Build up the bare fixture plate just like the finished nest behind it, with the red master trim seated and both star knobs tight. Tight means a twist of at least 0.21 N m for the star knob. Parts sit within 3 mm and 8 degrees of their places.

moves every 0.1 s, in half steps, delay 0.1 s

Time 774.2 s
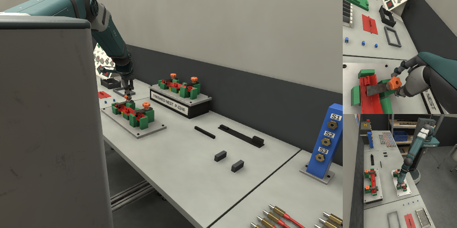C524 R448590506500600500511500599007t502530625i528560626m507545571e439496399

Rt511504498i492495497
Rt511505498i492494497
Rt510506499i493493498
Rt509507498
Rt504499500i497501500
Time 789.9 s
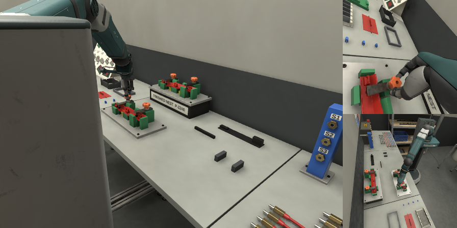C524 R448590506500600500511500599014t514525625i515565625m507544572e439496399

Rt503494500i499506500
Rt499496500i501505500
Rt491499500i508502500
Rt484504500i515496500
Rt482508500i517492500
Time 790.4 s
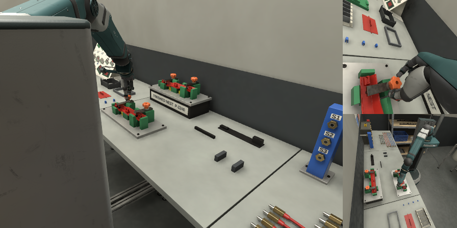C524 R448590506500600499511501599021t508521625i523570626m507544572e439496399

Rt488509499i511491499
Rt497509499i503491499
Rt504510500i496491499
Rt507509500i494491499
Rt507504501i496495499
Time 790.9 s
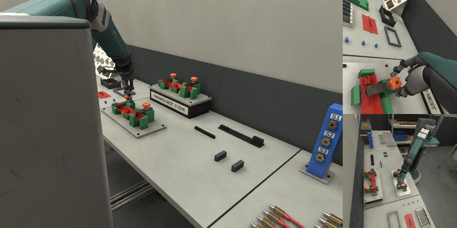C524 R448590506500600499511501599003t499533625i531558625m507544572e439496399

Rt507503500i496496498
Rt508502500i495497498
Rt509502499i493498498
Rt510502499i492498498
Rt511502498i491497498
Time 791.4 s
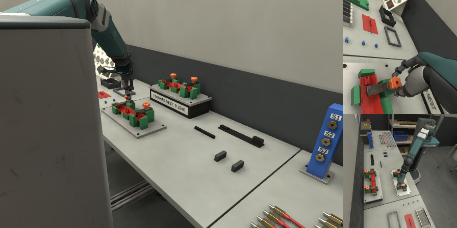C524 R448590506500600499511501599009t505529625i525563625m507544572e439496399

Rt512504499i492496499
Rt511505499i494495499
Rt509506499
Rt504497500i497503500
R500500500t503495500i498506500
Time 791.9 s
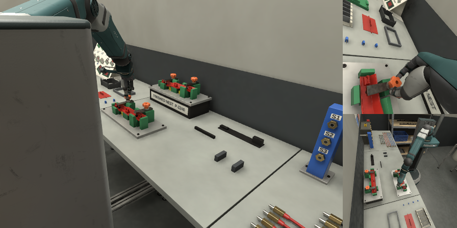C524 R448590506500600500511500599015t516524625i515566625m507544572e439496399

Rt501495500
Rt495497500i505504500
Rt486501500i512499500
Rt481506500i517494500
Rt484509499i514492500
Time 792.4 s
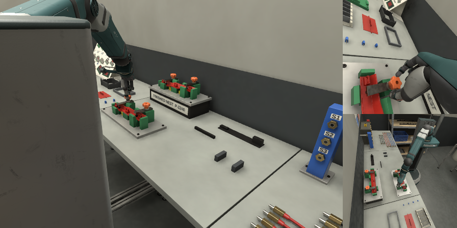C524 R448590506500600499511501599017t500523626i529568626m507544572e439496399

Rt494509499i507491499
Rt502510500i499491499
Rt507509500i495490498
Rt508506501i495493499
Rt507503500i496496499
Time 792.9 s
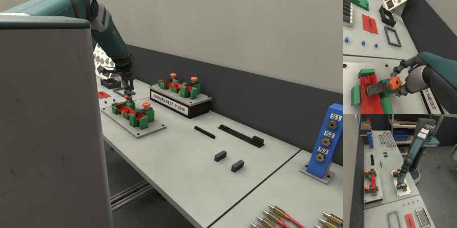C524 R448590506500600499511501599003t500533625i531559625m507544572e439496399

Rt508502500i495497499
Rt508502499i493497498
Rt510502499i493497498
Rt511502499i492497498
Rt512503499i492496498
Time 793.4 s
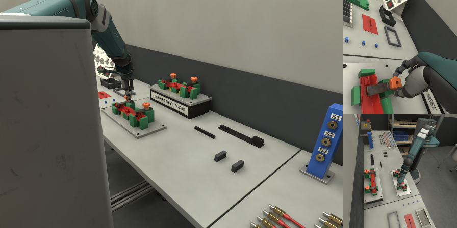C524 R448591506500600500511500599011t507528625i522564625m507544572e439496399

Rt511505498i492495498
Rt510506498
Rt506498500i497502500
Rt504496500i499505500
Rt502495500i499506500
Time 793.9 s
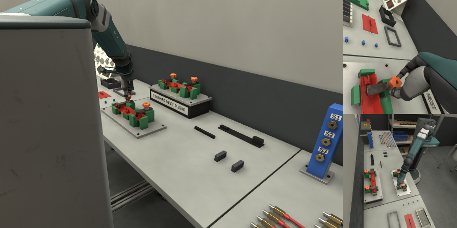C524 R448591506500600500511500599016t516524625i515567625m507544572e439496399

Rt497496500i502505500
Rt489499500i509501500
Rt483504500i516496500
Rt482508500i516492500
Rt489509500i509491500
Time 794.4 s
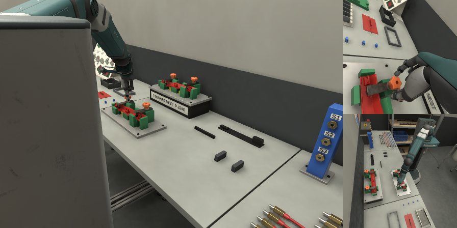C524 R448590506500600499511501599017t501524625i530567625m507544572e439496399

Rt498510500i501491499
Rt506510500i496491499
Rt508510500i495491498
Rt507504500i496495499
Rt507502500i495496498
